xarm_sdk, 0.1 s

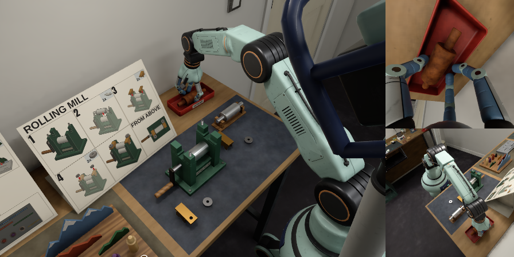R 618 -232 38, 17 -4 -98, 96 -21 18, 38, tips 0 -54 147, 12 7 147, -11 6 146. Base. Camera 47 519 820, 40 -56 -73, -81 -59 0
arm.set_servo_cartesian([617.7, -232.4, 37.7, 169.8, -0.1, 77.5])
arm.set_gripper_position(225)
arm.move_thumb(0.0, -53.6, 146.6)
arm.move_index(11.9, 6.9, 146.8)
arm.move_middle(-11.4, 6.4, 146.2)
base.move(0.0, 0.0, 0.0)

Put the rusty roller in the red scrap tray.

arm.set_servo_cartesian([617.3, -232.3, 36.2, 169.8, -0.1, 77.5])
arm.set_gripper_position(183)
arm.move_thumb(0.0, -39.1, 146.0)
arm.move_index(13.3, 7.8, 147.3)
arm.move_middle(-12.3, 7.7, 147.0)
base.move(-0.2, -0.1, 0.0)
